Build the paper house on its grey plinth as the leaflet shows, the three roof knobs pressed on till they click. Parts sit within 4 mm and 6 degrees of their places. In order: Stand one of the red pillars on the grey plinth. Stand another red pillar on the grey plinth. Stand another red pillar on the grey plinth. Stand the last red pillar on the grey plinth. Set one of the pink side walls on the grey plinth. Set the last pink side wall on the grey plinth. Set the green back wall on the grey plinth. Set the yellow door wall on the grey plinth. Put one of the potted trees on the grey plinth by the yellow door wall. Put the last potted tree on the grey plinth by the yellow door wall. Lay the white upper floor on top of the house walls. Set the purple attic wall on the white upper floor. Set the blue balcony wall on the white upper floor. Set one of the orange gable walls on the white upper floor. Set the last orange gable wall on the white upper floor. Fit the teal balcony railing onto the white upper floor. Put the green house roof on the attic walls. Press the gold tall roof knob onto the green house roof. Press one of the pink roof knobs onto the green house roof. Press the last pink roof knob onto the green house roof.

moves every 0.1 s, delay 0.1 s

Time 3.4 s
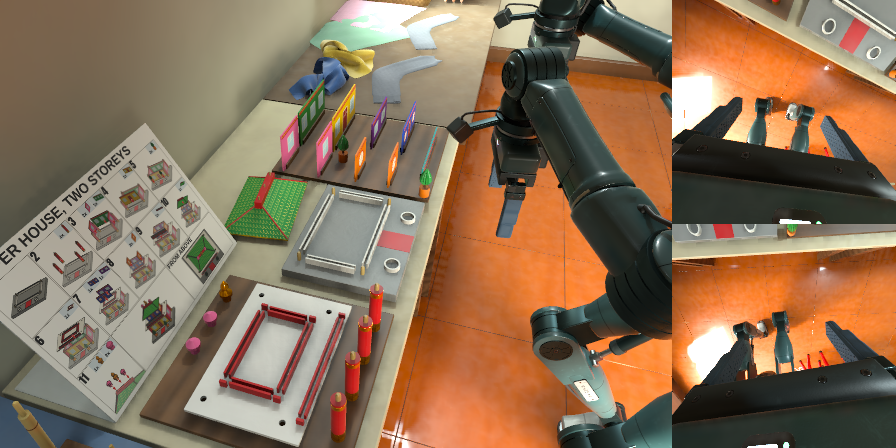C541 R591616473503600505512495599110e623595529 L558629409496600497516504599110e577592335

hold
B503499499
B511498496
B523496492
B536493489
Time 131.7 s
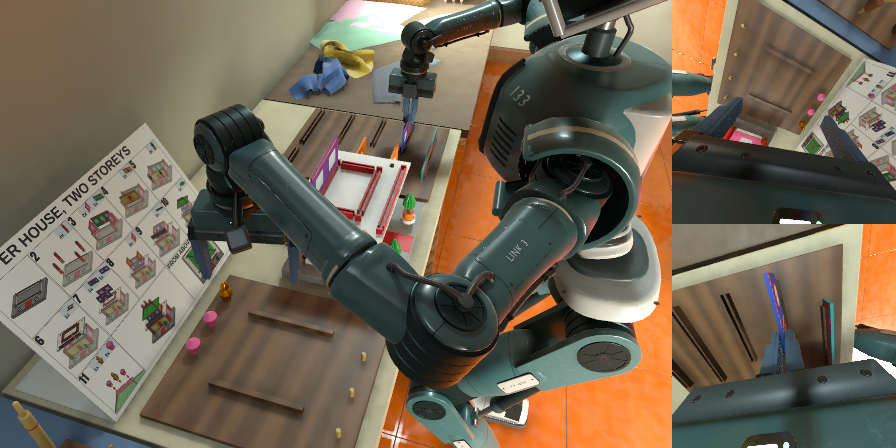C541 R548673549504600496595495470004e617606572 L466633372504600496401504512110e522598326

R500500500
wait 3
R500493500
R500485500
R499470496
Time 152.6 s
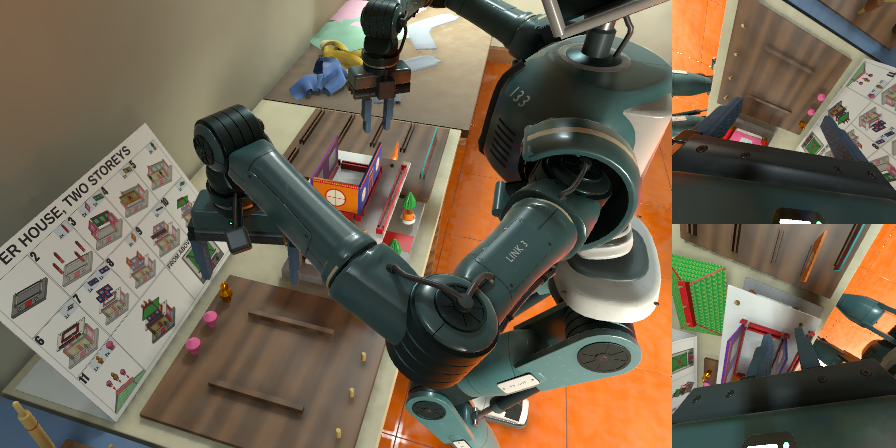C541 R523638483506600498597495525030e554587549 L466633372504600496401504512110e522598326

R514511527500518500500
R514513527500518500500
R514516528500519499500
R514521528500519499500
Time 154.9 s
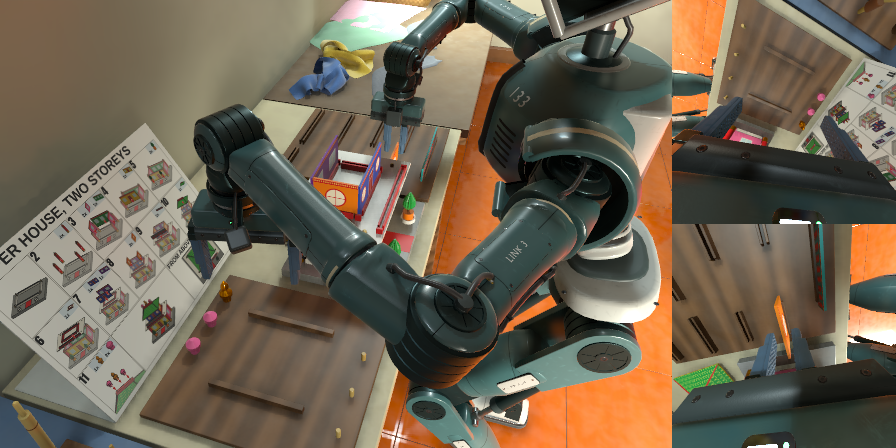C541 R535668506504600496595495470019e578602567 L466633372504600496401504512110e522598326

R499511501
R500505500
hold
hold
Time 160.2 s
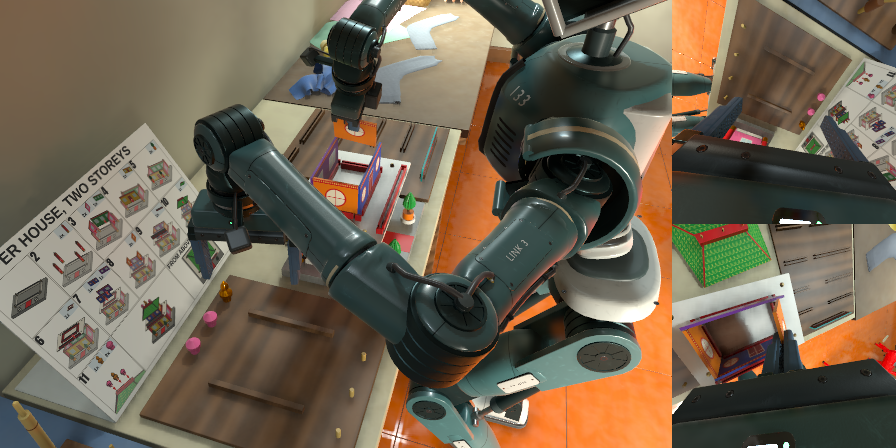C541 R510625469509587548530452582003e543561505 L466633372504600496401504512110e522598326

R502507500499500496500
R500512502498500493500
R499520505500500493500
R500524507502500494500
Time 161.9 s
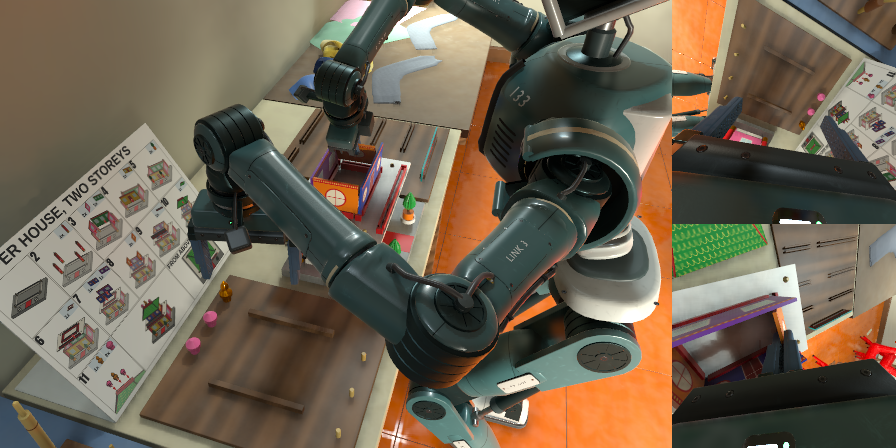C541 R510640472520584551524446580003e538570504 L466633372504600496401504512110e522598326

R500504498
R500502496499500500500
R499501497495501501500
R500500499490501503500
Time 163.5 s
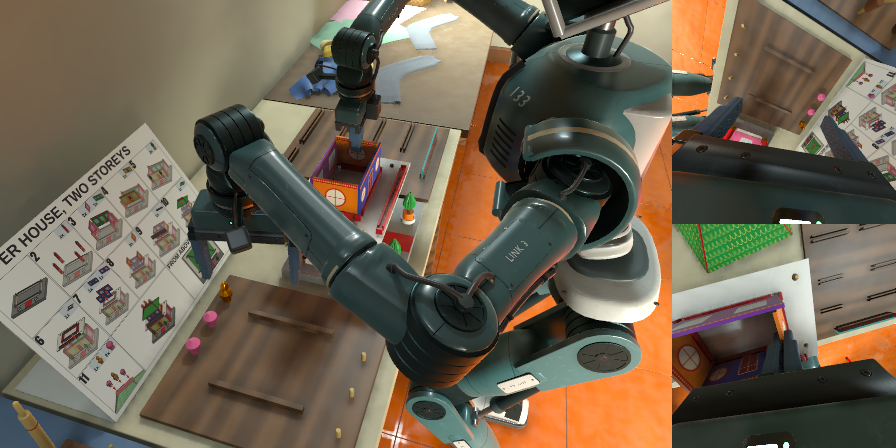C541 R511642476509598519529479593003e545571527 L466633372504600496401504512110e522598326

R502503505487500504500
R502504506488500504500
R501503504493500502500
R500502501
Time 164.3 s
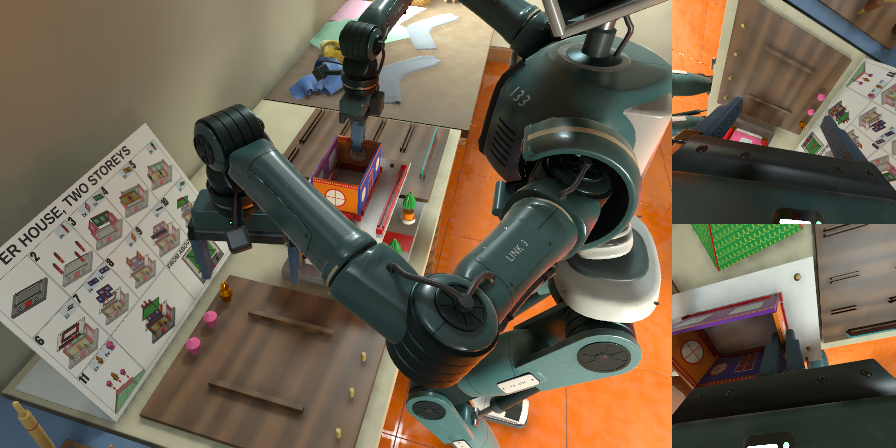C541 R512645478505600504530495595007e549573537 L466633372504600496401504512110e522598326

hold
hold
R500499500500500500523
R500494501
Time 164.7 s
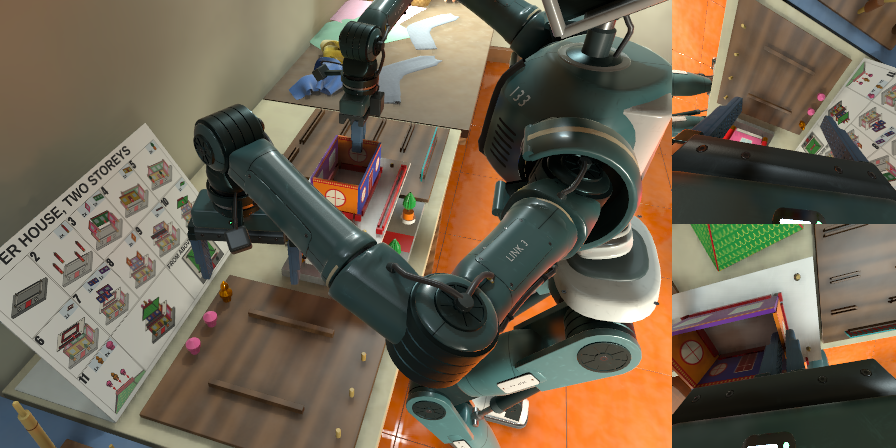C541 R512645478505600504530495595007e549573537 L466633372504600496401504512110e522598326

R500487501
R501481502500501500500
R502479503500503500500
R505484506500507500500
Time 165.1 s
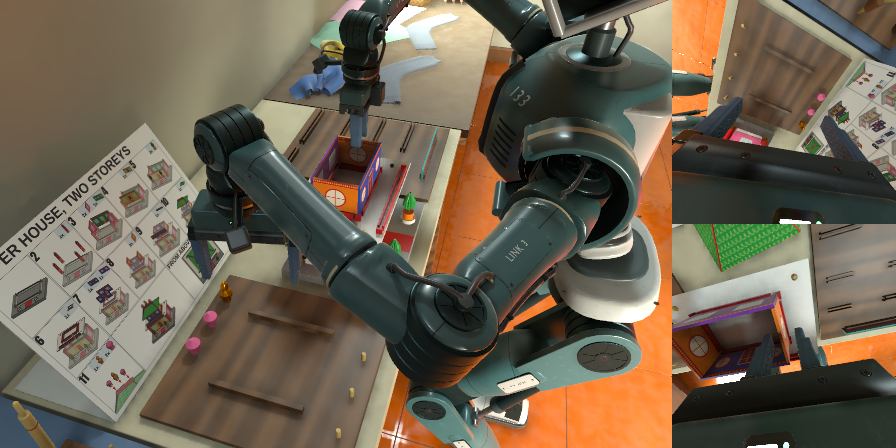C541 R512639479505600504531495595030e551571537 L466633372504600496401504512110e522598326

R508492509500511500500
R511500512500515500500e512493508
R512504514500517500500
R513507516500518500500
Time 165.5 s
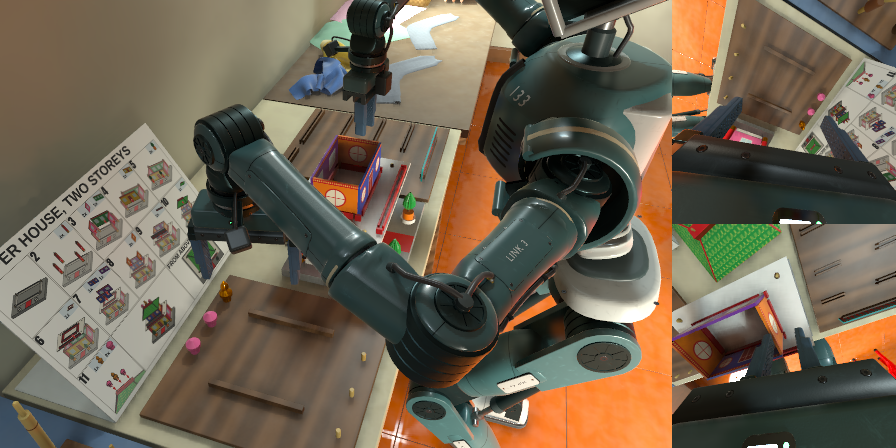C541 R516636482505600503547495588030e555568540 L466633372504600496401504512110e522598326

R513509516500519500500
R514510516500519499500
R514511516500519500500
R513512516500518500500
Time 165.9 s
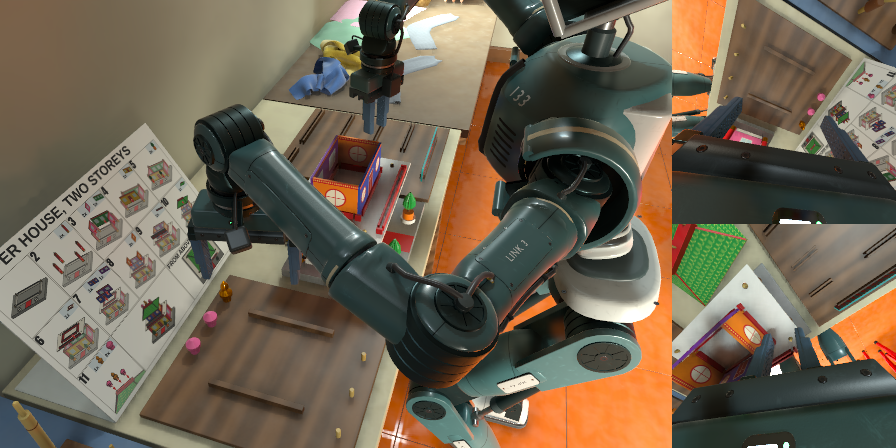C541 R522640488506600501569495572030e561568546 L466633372504600496401504512110e522598326

R513512516500518500500
R512512516500519500500e514500510
R512512515500519500500
R513512516501518500500
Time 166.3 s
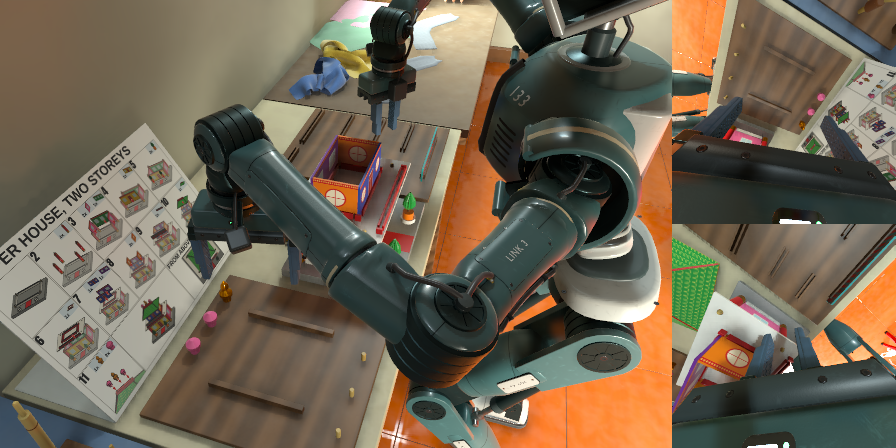C541 R528645494506600500586495550030e567569551 L466633372504600496401504512110e522598326

R514513517501518499500
R514514515500519499500
R513515514500519500500
R514517515500518500500
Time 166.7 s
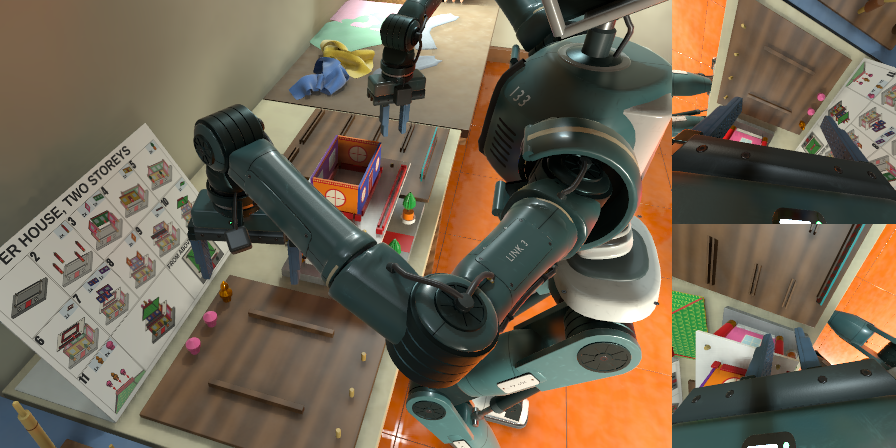C541 R533651500506600498597495525030e573571556 L466633372504600496401504512110e522598326

R515519515500518500500
R514520514500517500500e513518514
R512520512500516500500e510524514
R507518508500511500500e506522511
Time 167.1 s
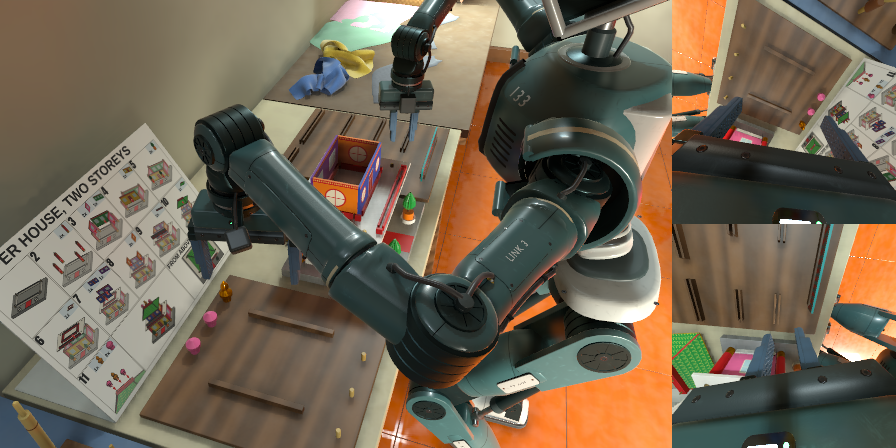C541 R539659505505600497600495500030e579576561 L466633372504600496401504512110e522598326

R503515504501506500500e500516506
R500509502e498508502
Re499501500
hold
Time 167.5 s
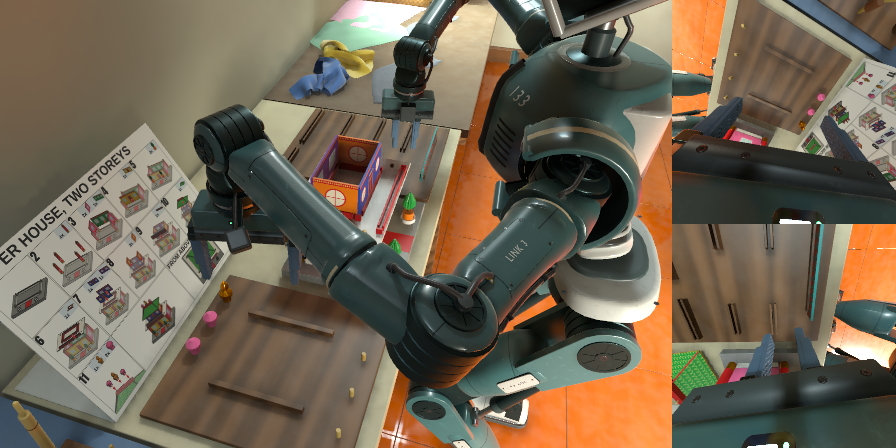C541 R540664506505600497599495491030e580583564 L466633372504600496401504512110e522598326

hold
B499500499
B499500489
B500500472
B500500455
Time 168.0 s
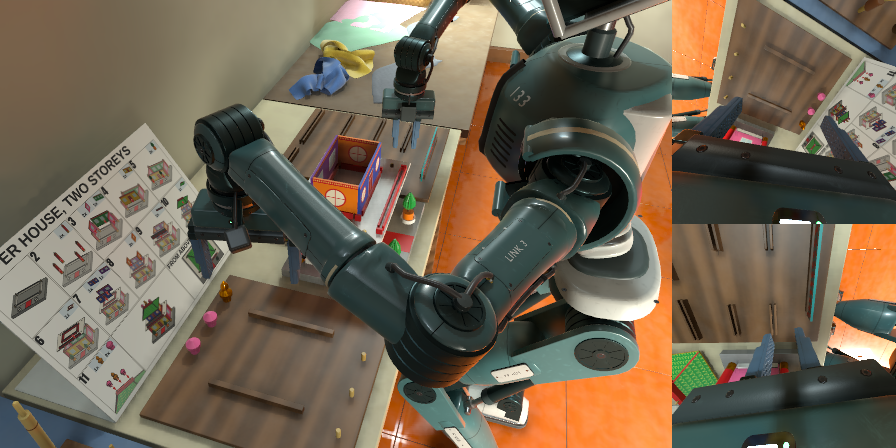C541 R541664507505600497599495490030e581583564 L466633373504600496401504513110e522598327

B500500445
B500500444
B500500451
B500500467
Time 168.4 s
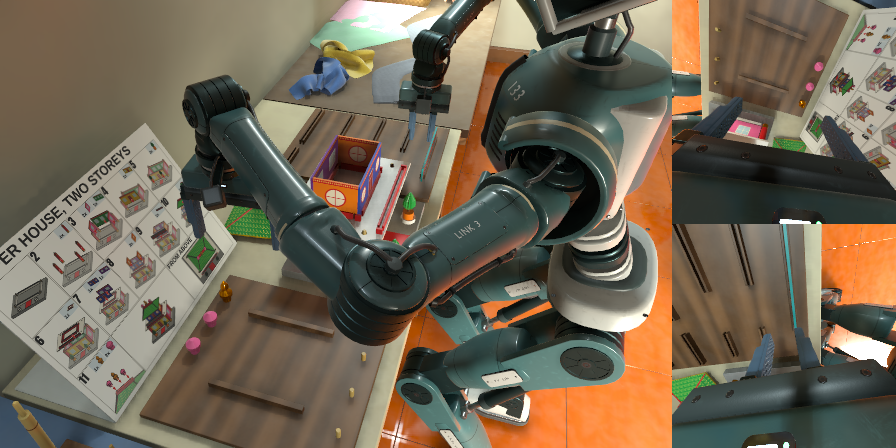C541 R552664515504600497597495476030e600583566 L458633394503600495404504527110e506598340

B500500486
R500500499
hold
hold
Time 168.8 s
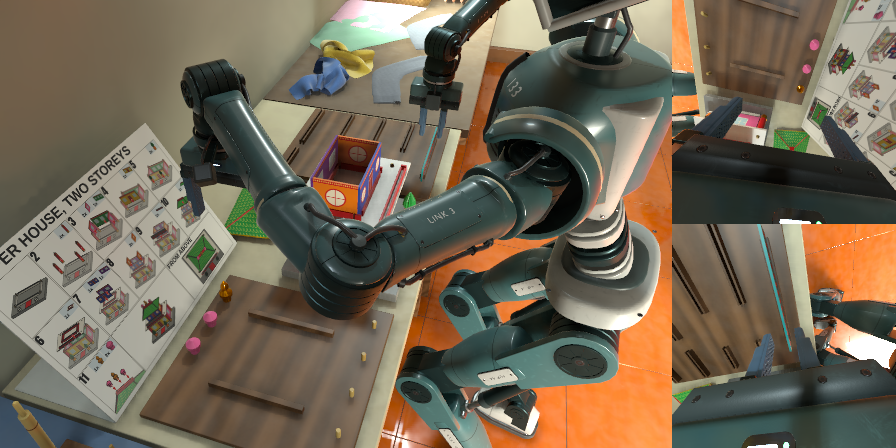C541 R557664518504600496595495470030e608583566 L456633402503600495406505533110e501598346

hold
R500507500
R499515500
R499520501e495514503
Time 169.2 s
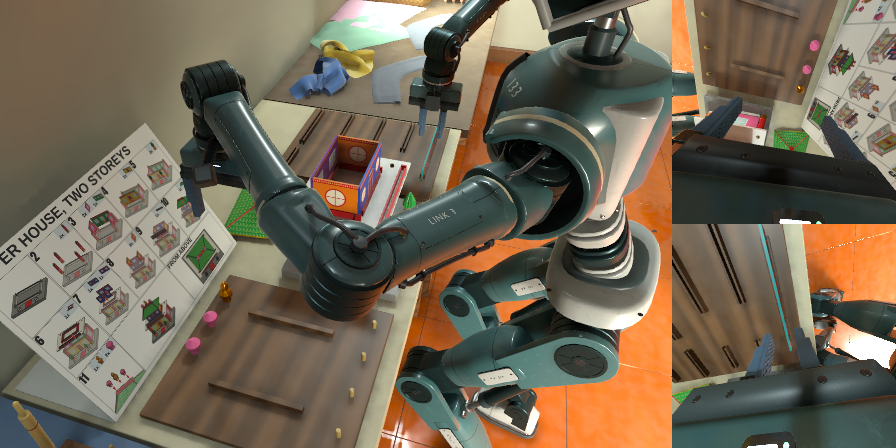C541 R557665518504600496595495470030e607583566 L456633402503600495406504533110e501598346

R500520502e497519504
R500516501
R500510501
R500505500
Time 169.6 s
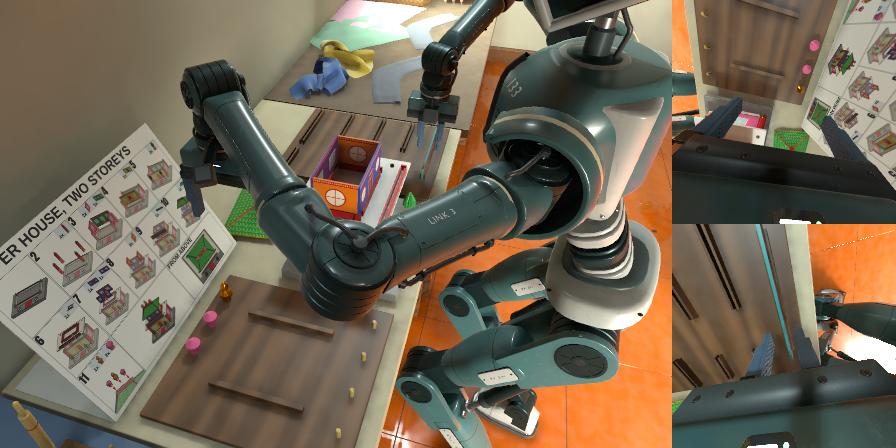C541 R557673518504600496595495470030e605589567 L456633402503600495406504533110e501598346

R499502500
R499501500
hold
hold
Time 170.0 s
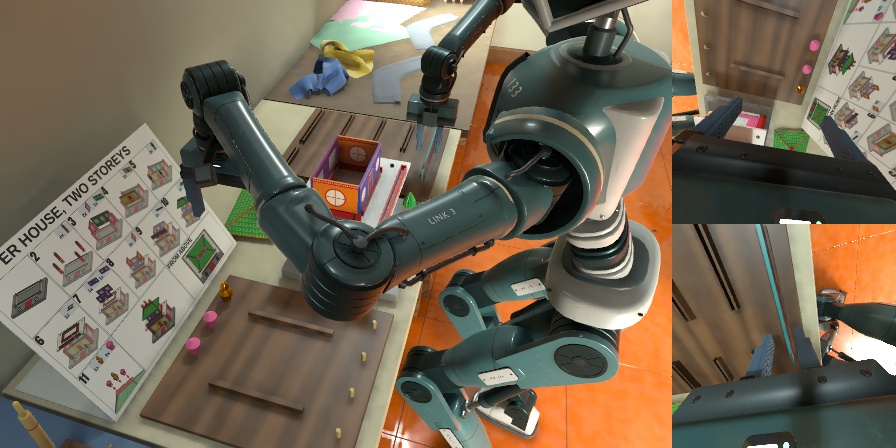C541 R556674518504600496595495470030e605590567 L456633402503600495406504533110e501598346

R501502502
R502505503500501501489
R503512504e507512504
R503517504e505519504
R502516503
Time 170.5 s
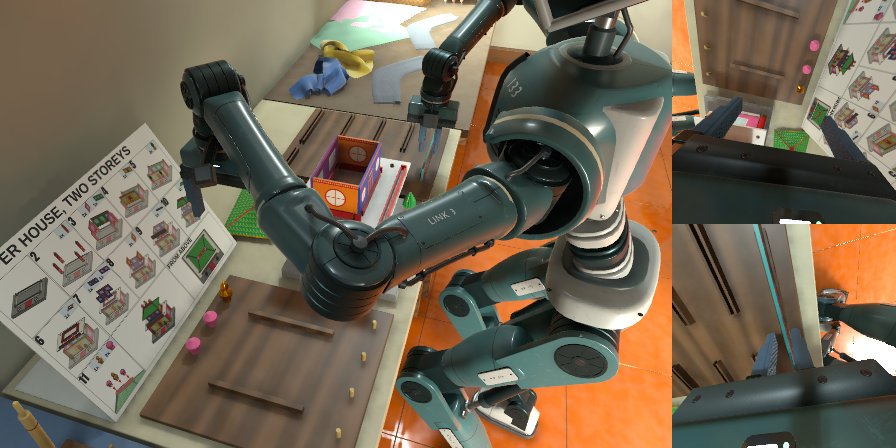C541 R557677519503600496595496469019e606592568 L456633402503600495406504533110e501598346

R502511502
R501505500
R501502500
hold
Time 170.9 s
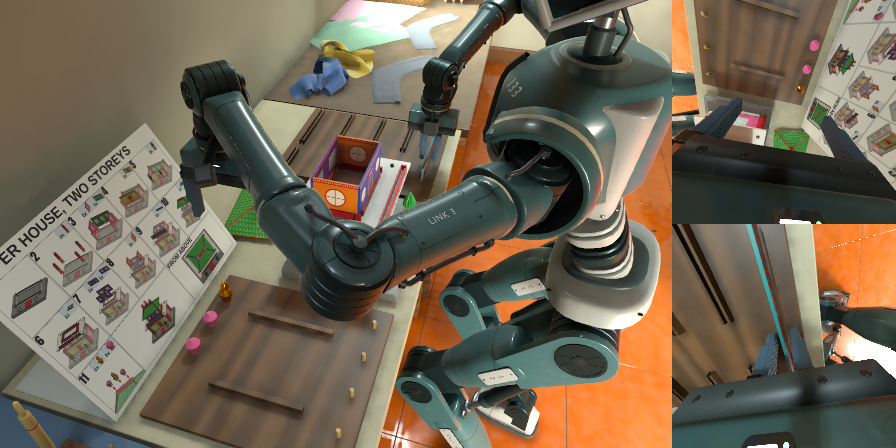C541 R558682520503600496595496469019e607597568 L456633402503600495406504533110e501598346

R500500500500500500481
hold
hold
hold
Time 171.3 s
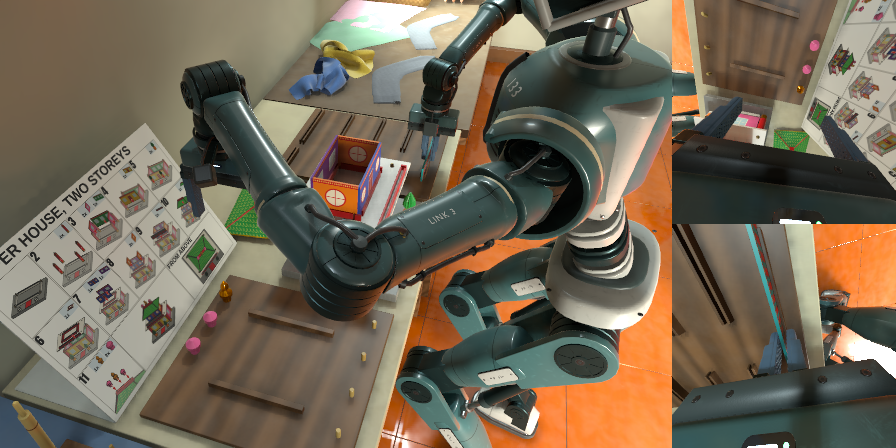C541 R558682520503600496595496469005e607597568 L456633402503600495406504533110e501598346

hold
hold
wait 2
R501493500 L502494501
R500484500 L505489504502500499460
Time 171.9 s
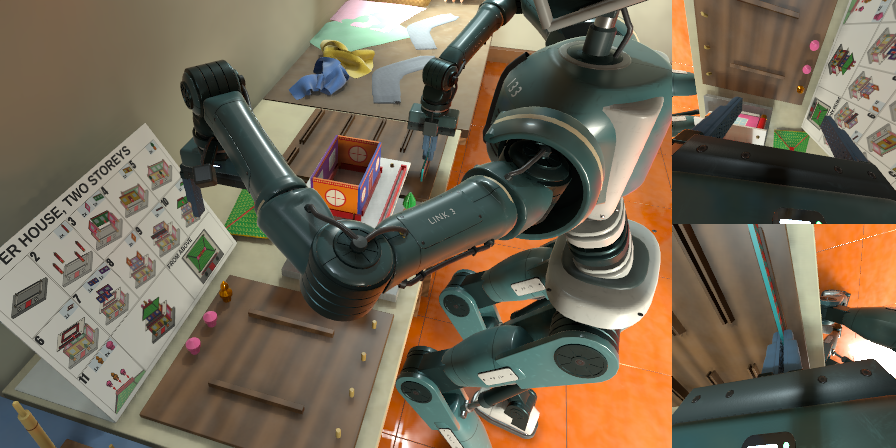C541 R558682520503600496595496470003e607597568 L456633402503600495406504533110e501598346

R500470499 L513490512505500498460
R499458496 L521497521508500497460
R495452487501500501500 L528508529512500497460
R492452477502500502500e487472492 L532516533514500496460
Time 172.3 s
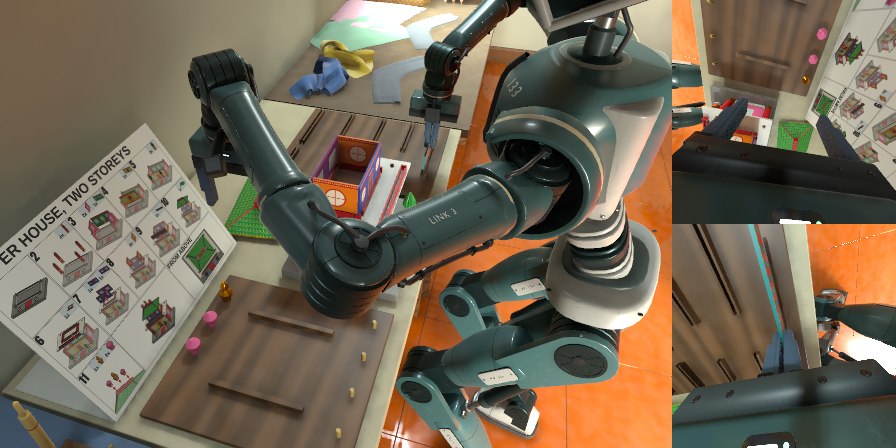C541 R558670520503600496595496469003e610592568 L461630407505600502406504533092e501598346

R489457468502499503500e476470488 L535520536514500495460
R486463463503499504500e467472484 L535521538515500495460
R484470459503500505500e462472480 L535524538515500495460
R484475455503500505500e458472474 L533529535513500496500
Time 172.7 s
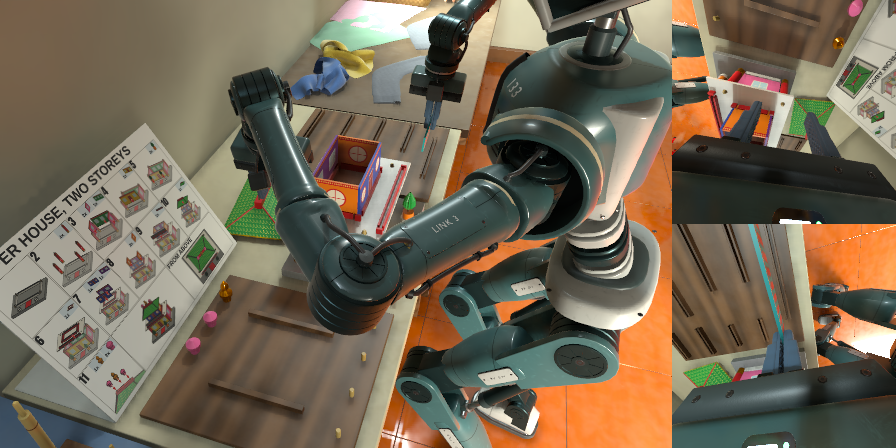C541 R553652507499600500595501470003e601580564 L475638423511597521406503534056e503601343

R482480451503500505500e454473467 L525535526510500497500
R479485448503500506500e452475460 L515538515506500498500
R479489446503500506500e454478455 L506532506503500499500
R479490446503499506500e458482451 L502523502
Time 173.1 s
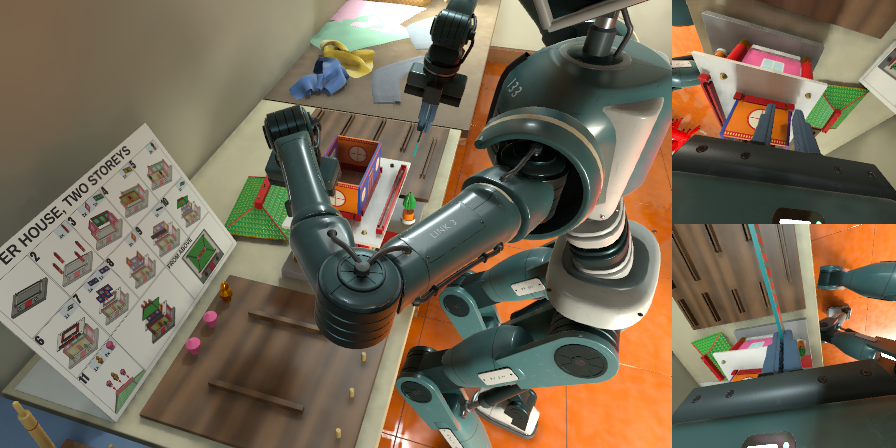C541 R546643487491599505595510470003e581569550 L486652434515593535406503534025e504605342

R478492447503499506500e462485448 L500515500
R477493449503499506500 L500509500
R477494449503499506500 L500504500
R479497451503499506500 L501502500
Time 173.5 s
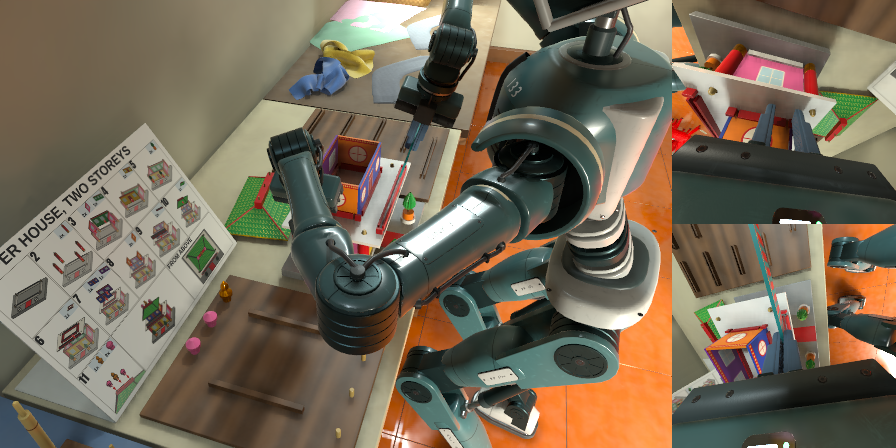C541 R536640465483598510594519472003e565562528 L486660435516592536406503534025e504607342

R482503455503499506500
R485508462503500505500
R490513476502500504500
R495515490
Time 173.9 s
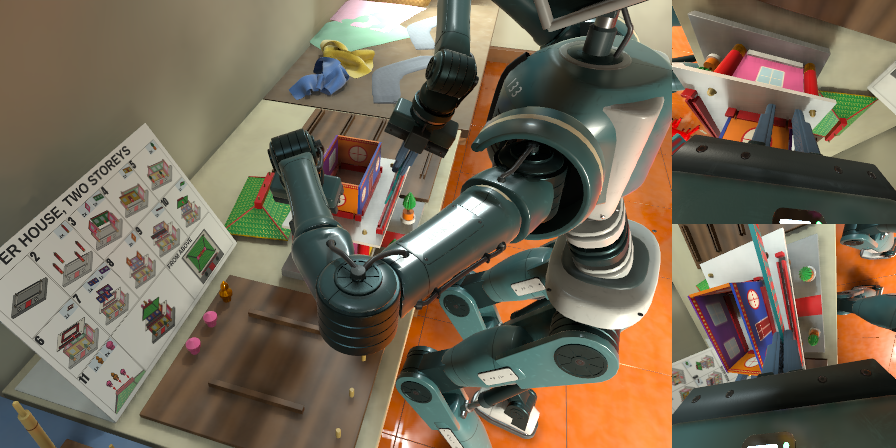C541 R529641446476596515592528473003e556562506 L486660435515592536406502534025e504607341

R498513499
R499508500
R500505500
R500503501
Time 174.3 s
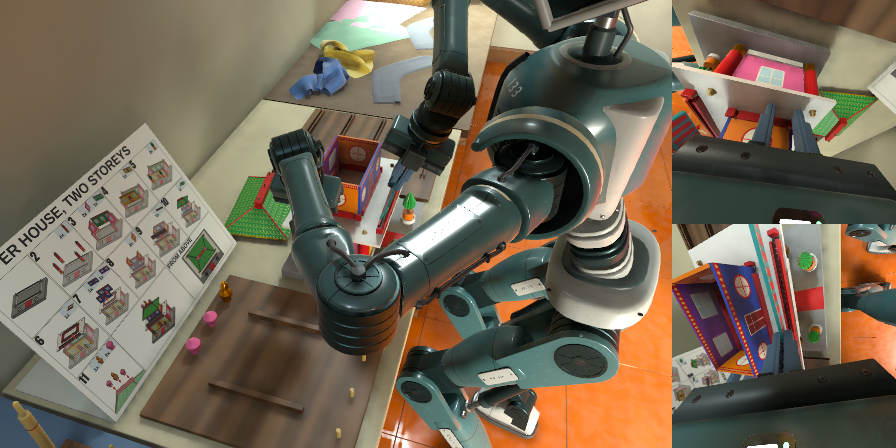C541 R527646443474595515592530474003e554564502 L487660435515592536406502534025e504607341

hold
hold
hold
R499504499
R498507499500499499500
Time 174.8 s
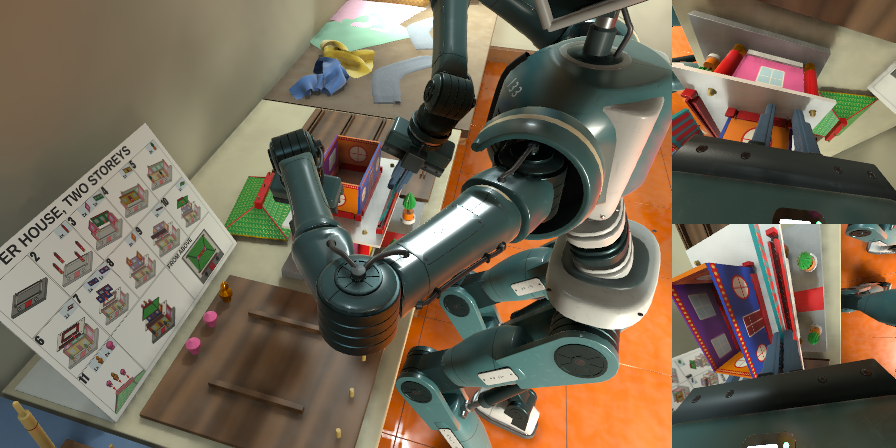C541 R527647443474595516592530474003e554564502 L486660435515592536406502534025e504607341

R498508499
R498506499
R500503499
R503503500500500500500
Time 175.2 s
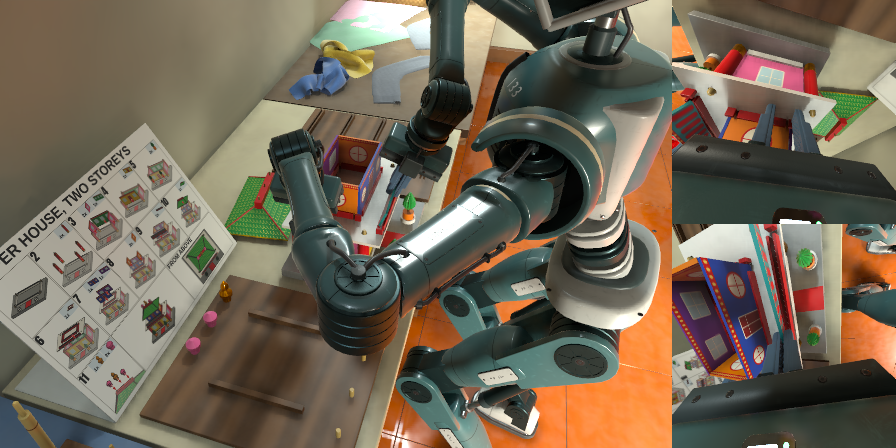C541 R527650442474595515592529475003e553566502 L486659435515592536406502534025e504607341

R504503499500500499500
R504503499500500497500
R500502499498501492500
R498502500497501487500
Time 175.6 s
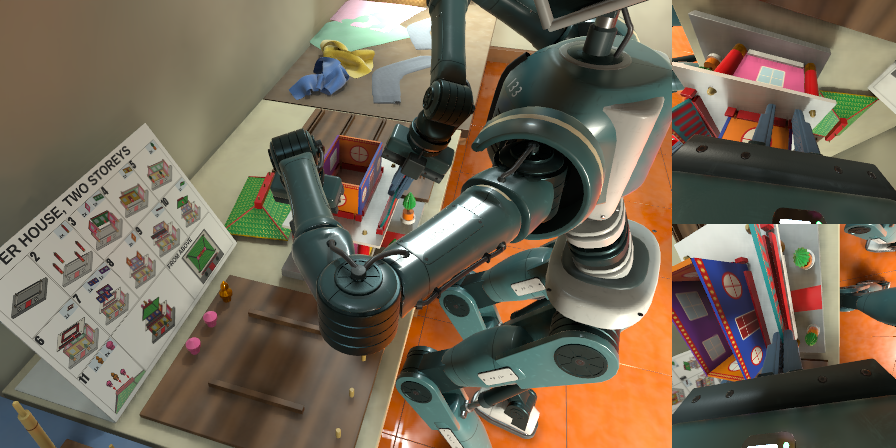C541 R528650442475596514592528474003e553566502 L487660435515592536406502534025e504607341

R497503500496500485500
R496503498495500487500
R497503497494501489500
R497505497494500492500
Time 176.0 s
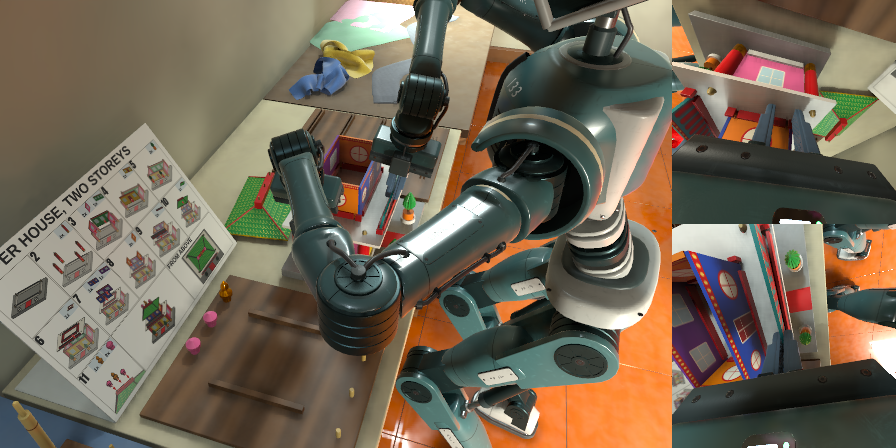C541 R527650442493599509595509471003e550572506 L487660435515592536406502534025e504607341

R497506499494500494500
R498507501494500496500
R499507502495500498500
R500506503496499500500
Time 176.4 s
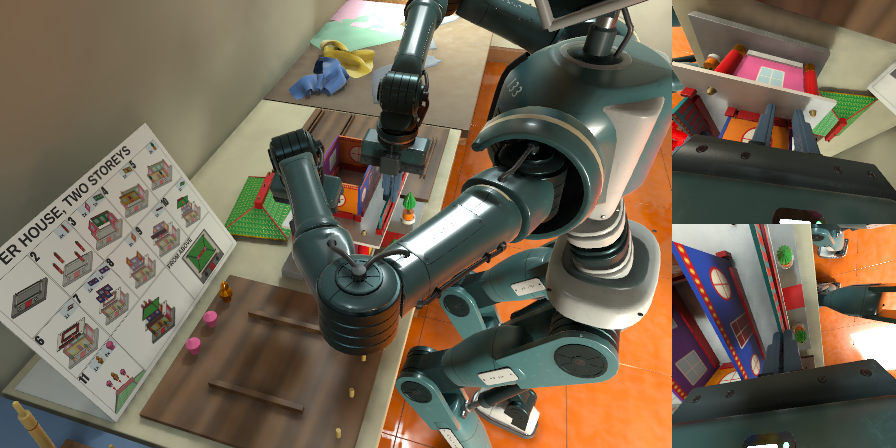C541 R526652442504600500595496470003e548578510 L486660435515592536406502534025e504607341

R500504502498499500500
hold
R500503501500500500500
hold
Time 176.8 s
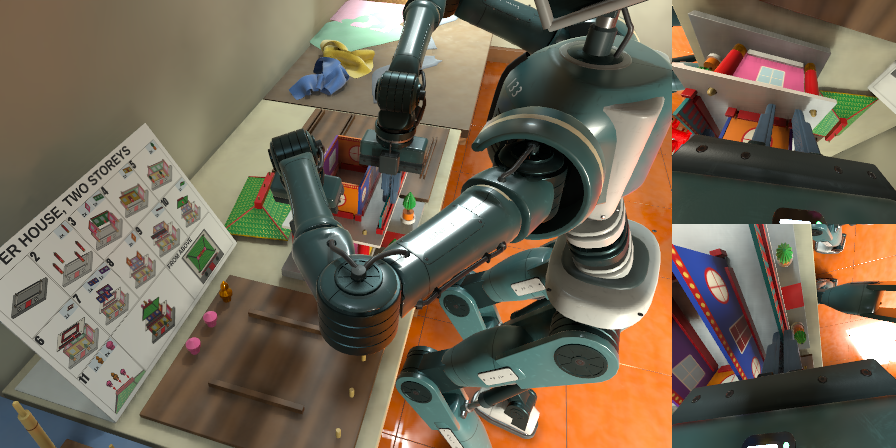C541 R526653442504600496595495471003e549579513 L487660435515592536406502534025e504607341

hold
hold
hold
hold
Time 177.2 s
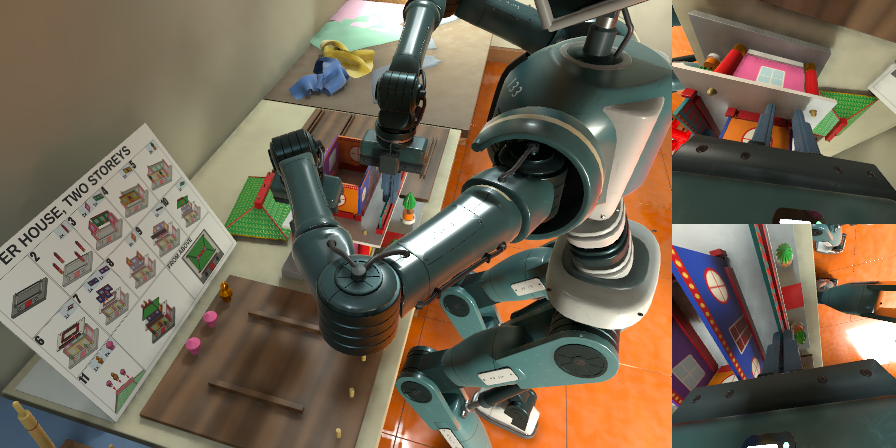C541 R526653442504600496595495471003e549579513 L487660435515592536406502534025e504607341

hold
hold
hold
hold
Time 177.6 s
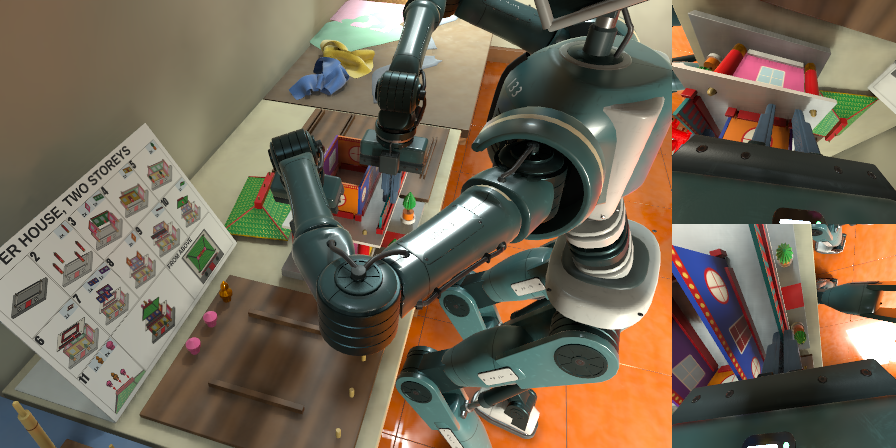C541 R526653442504600496595495471003e549579513 L487660435515592536406502534025e504607341

hold
R500503501500500500514
R500503501500500500506
R499502500
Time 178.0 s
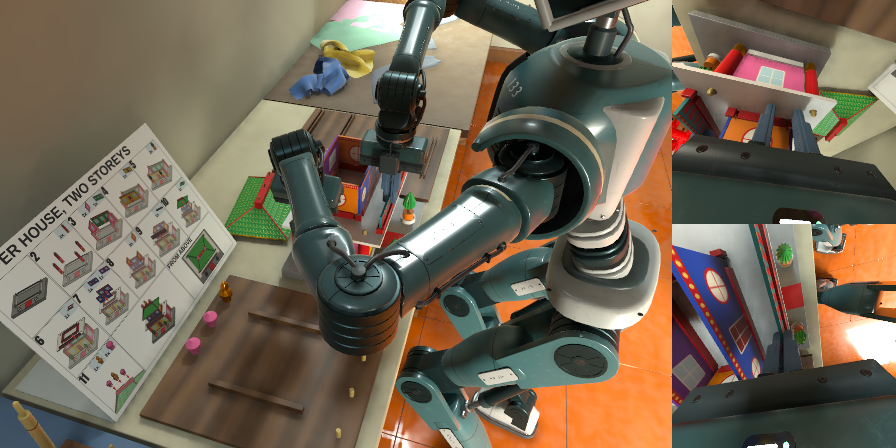C541 R526653442504600496595495471004e549579513 L487660435515592536406502534025e504607341

hold
hold
hold
R500497500500500500523
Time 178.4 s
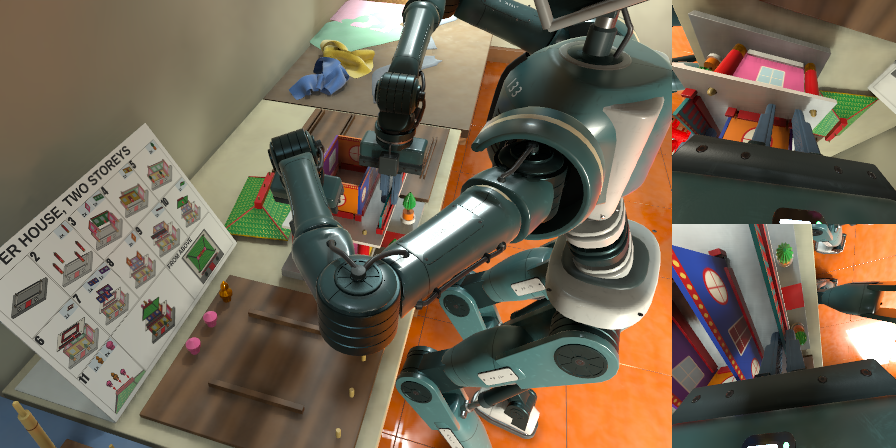C541 R526653442504600496595495471007e549579513 L487660435515592536406502534025e504607341

R500491500
R500482502 L500500499
R501471507e509483507 L500493499
R503466517 L499481500
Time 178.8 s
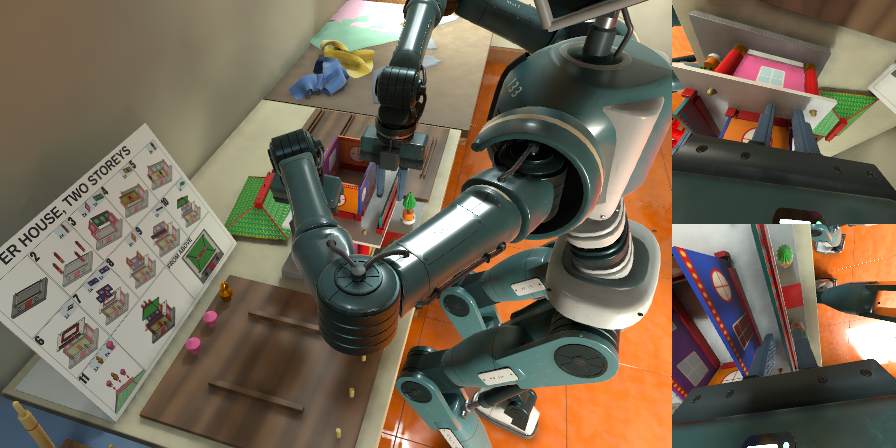C541 R526650442504600496595495471030e549578513 L487660435516592536406502534025e504607341

R506469532 L498464502
R508477545 L495455506499500500500
R510486552 L491453513497499501500
R510492554 L486462522494498502515e476484535
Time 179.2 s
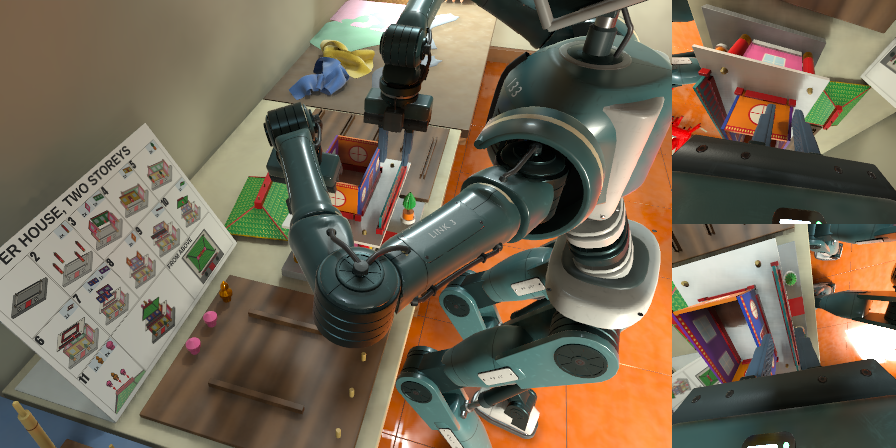C541 R528637455504600496595495471030e557571525 L485646436515592535406502534025e503604343

R509494555 L479481533491497502500e471483548
R507495555 L474501541489497503500
R508497553 L473516544489496503500
R509499552 L473525543489496503500
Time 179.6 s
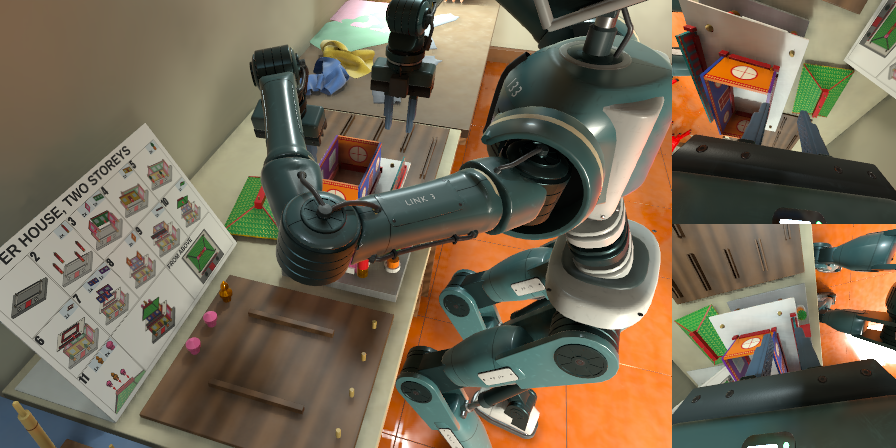C541 R532634478504600496596495471030e570572543 L477637448511596525405503531040e492598361

R510499552e538507530 L474529541489496503500
R509501554e539508527 L474532540490497503500
R507502555 L475534539491497503500
R507504555501501500500 L476538537491497503500
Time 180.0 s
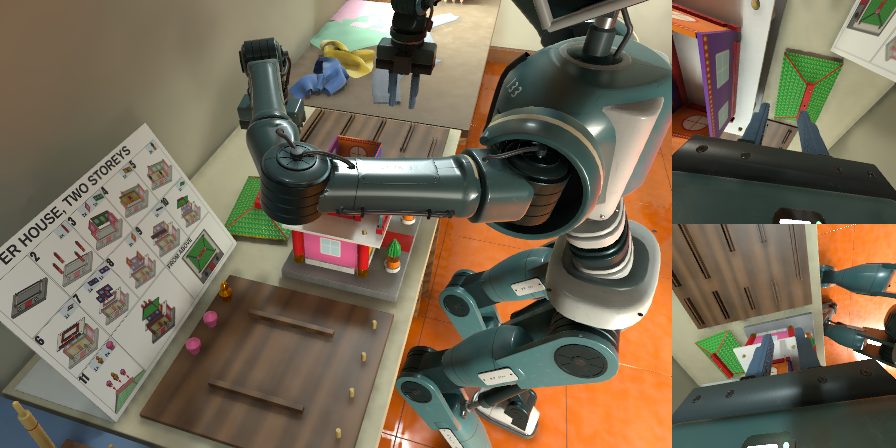C541 R536634500504600495595495471030e586576556 L466647465507599510403505525040e485598386

R509508553 L477541533491497503500
R509511545 L480540525493497502500
R506513528 L487532514496498502500
R502511513 L494523505
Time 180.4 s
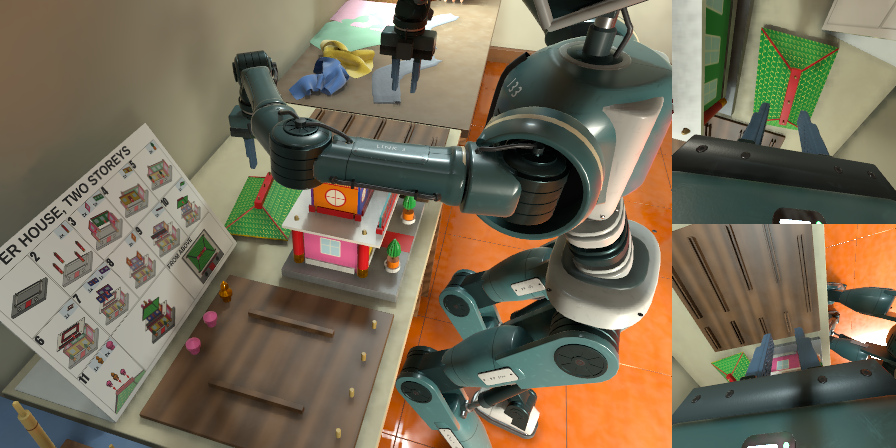C541 R539637522504600496595495470030e600583564 L457663478505600497402505520040e486603409

L497514501
L499507500
L500504500
hold
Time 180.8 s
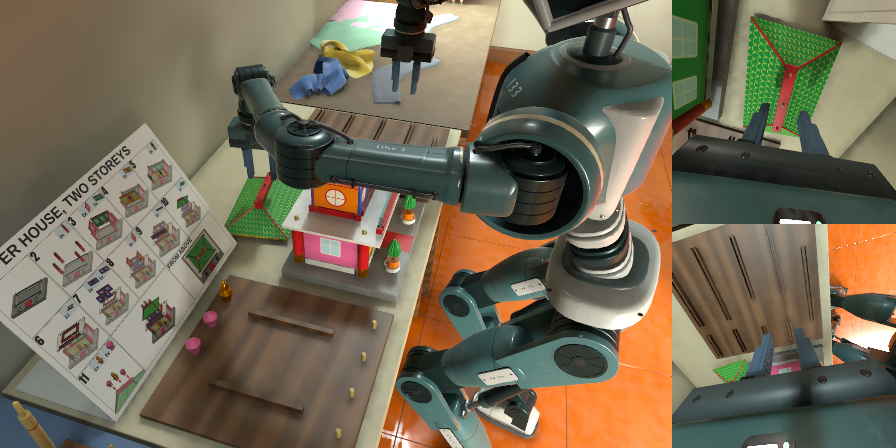C541 R540639525504600496595495470030e602585565 L456669480503600496402504519040e487606413

hold
hold
L501504499
L501508498500500500491
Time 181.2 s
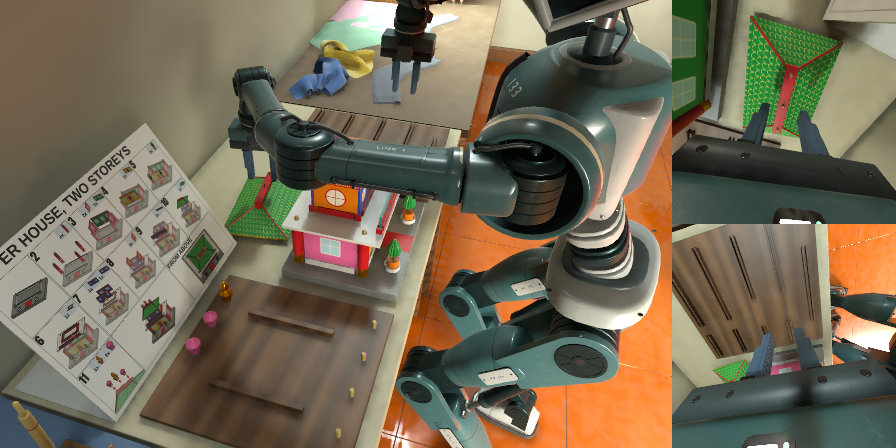C541 R540639525504600496595495470030e602585565 L456670480503600496402504519040e487607412

L500515499
L500519500
L500517500
L500511499
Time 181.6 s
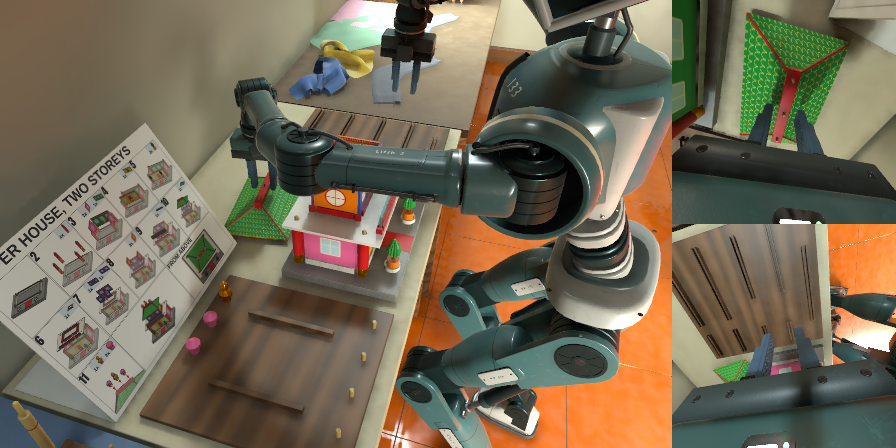C541 R540639525504600496595495470030e602585565 L456676479503600496402504519031e487609412

L500505499
hold
hold
L500500500500500500469
hold
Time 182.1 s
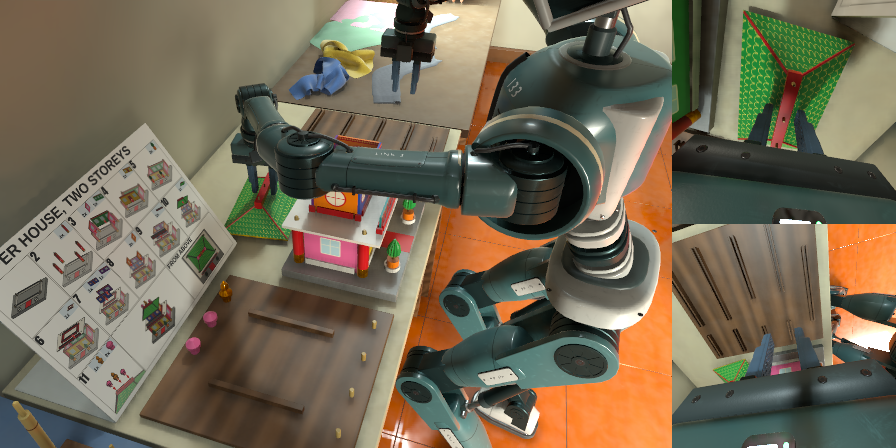C541 R540639525504600496595495470030e602585565 L456678479503600496402504519031e487611412

hold
hold
hold
hold
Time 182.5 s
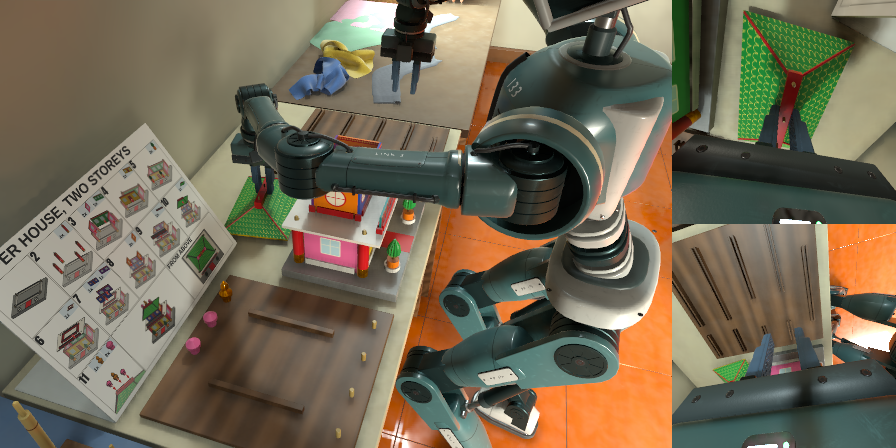C541 R540639525504600496595495470030e602585565 L456678479503600496402504519015e487611412

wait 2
L500493500
L501485501
L501473500
L501462498
